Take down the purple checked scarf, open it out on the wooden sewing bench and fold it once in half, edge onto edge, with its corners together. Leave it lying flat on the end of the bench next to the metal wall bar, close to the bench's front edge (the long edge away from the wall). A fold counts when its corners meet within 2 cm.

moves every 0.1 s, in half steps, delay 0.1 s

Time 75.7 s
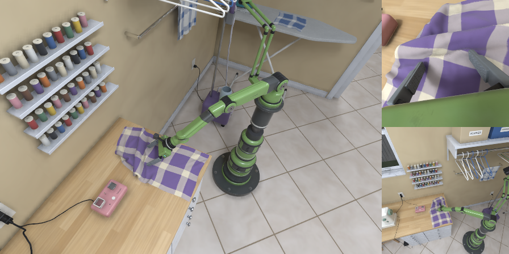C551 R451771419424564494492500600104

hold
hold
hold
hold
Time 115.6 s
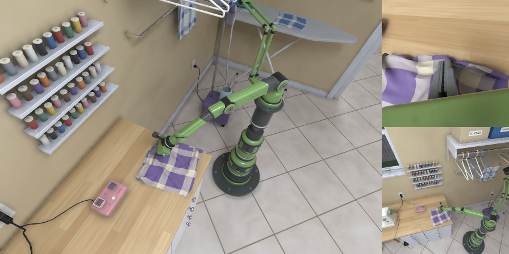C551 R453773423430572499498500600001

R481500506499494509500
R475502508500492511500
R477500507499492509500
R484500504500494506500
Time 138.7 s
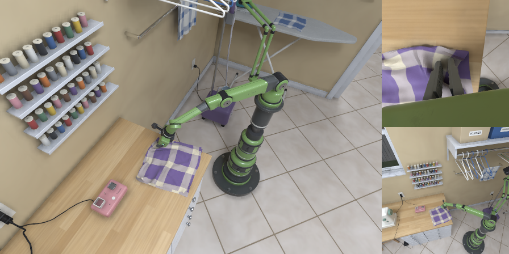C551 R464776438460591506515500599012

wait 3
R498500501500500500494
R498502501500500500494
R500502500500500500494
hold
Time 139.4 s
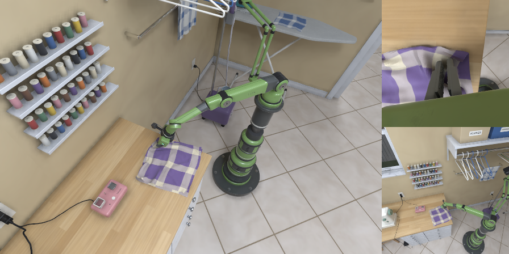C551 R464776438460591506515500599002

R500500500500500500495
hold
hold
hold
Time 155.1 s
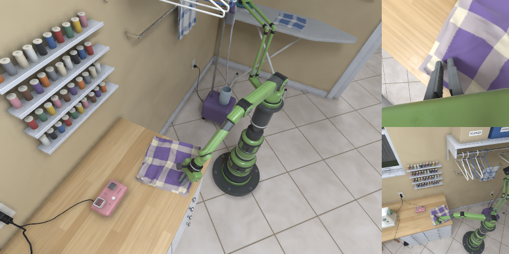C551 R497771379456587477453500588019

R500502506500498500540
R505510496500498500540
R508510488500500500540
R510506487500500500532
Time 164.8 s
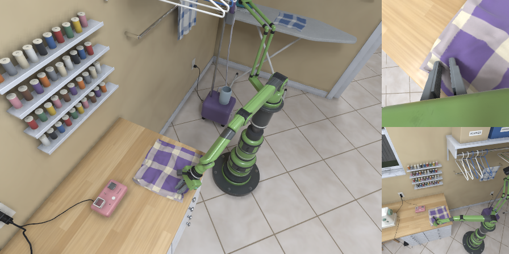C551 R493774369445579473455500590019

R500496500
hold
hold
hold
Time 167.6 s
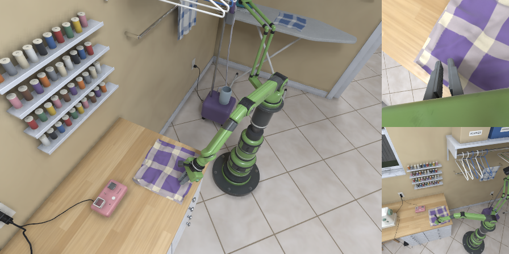C551 R498765381452586483468501595013

R533490573503532475500
R530496568501532476500
R530500561502532478500
R527502560500534478500
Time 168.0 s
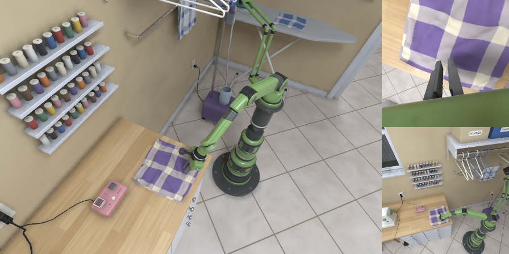C551 R504763396464593494489503599013

R526502558499534477500
R528502558499534477500
R528502558499532477500
R528500558500532478500
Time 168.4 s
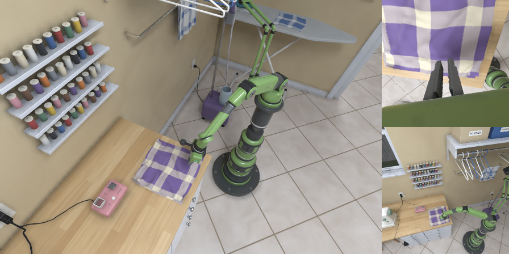C551 R510764408478598500514503599013

R525500555498530479500
R524500546499528481500
R517502536500522485500
R512502523501514491500
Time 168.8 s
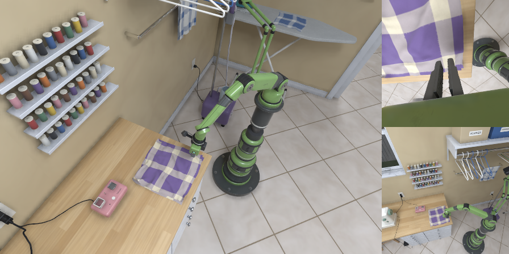C551 R515764418492600502534501594013

R507500512
R502500504
hold
hold
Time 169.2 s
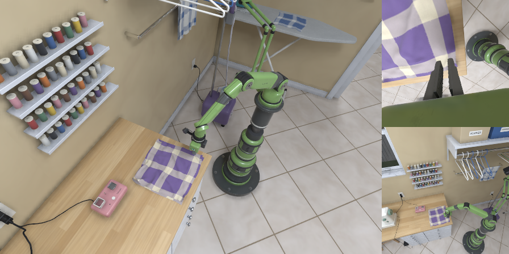C551 R516764420495600502538500592013

hold
R499496498500500500540
R498492496500500500540
R496484495500500500540
R496478491500500500540
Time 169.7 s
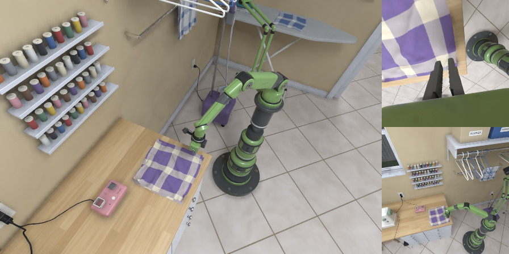C551 R516762420495600502538500592025

R495474489500500500540
R496476491500500500540
R497482493500500500540
R498488494500500500537
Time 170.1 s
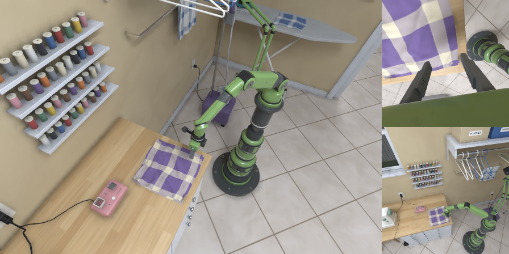C551 R515758418495600502538500592081

hold
hold
hold
R507490506
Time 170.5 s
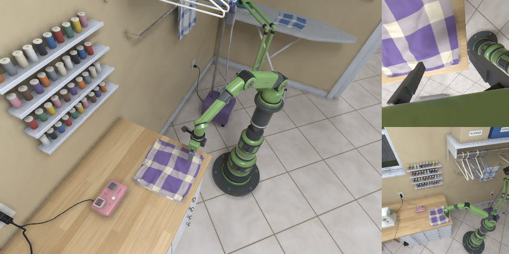C551 R515757417495600502538500592104

R515478515
R529460527501500502500
R540444538502500504500
R550430546502500504500
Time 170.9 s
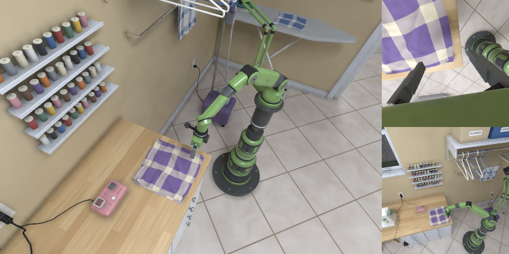C551 R520750422494600502538500592104

R554426551502500504500
R553428549503500503500
R546436544503500503500
R535452533
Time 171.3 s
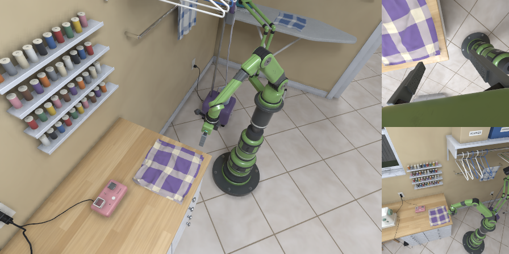C551 R530735432491599504538500593104

R524468522
R511486511
hold
R501500502
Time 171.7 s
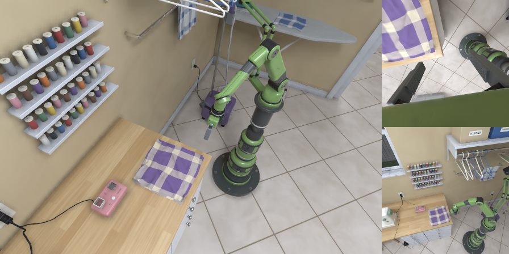C551 R533731435491599504538500593104

hold
R500500500
hold
hold
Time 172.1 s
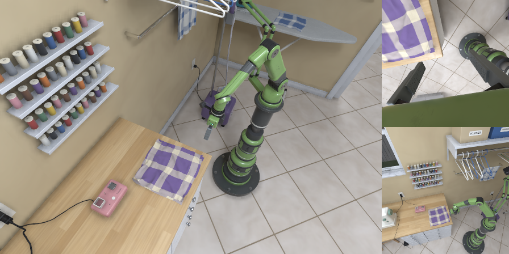C551 R533731435491599504538500592104

hold
hold
hold
hold
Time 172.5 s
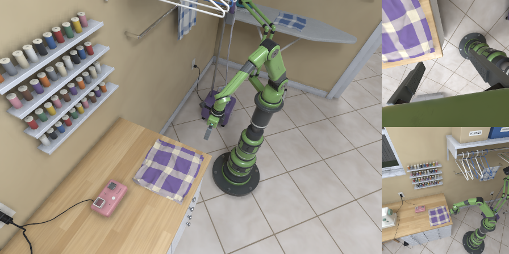C551 R533731435491599504538500592104

done
